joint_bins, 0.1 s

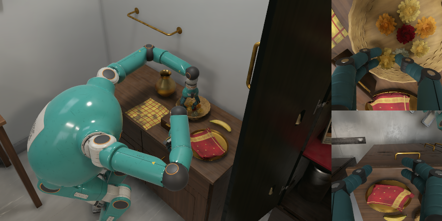R joints 127 73 -73 128 103 -90 -45, 423 -139 137, 0 0 -100, -63 78 0, 52, tips 0 -35 145, 12 34 146, -12 34 147. L joints 107 75 -66 102 -88 90 56, 547 248 58, -3 0 -100, 100 7 -3, 24, tips 0 22 145, 12 -17 146, -12 -22 146. Torso joints 219. Base. Camera 270 -1040 1213, 8 74 -67, 99 -12 -1

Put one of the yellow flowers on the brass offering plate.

128 128 128 128 128 128 128 105 128 128 128 128 128 128 128 128 128 133 123 129 126 129 132 131 20 128 128 128 128 128 128 128 128 128 128 128 128 128
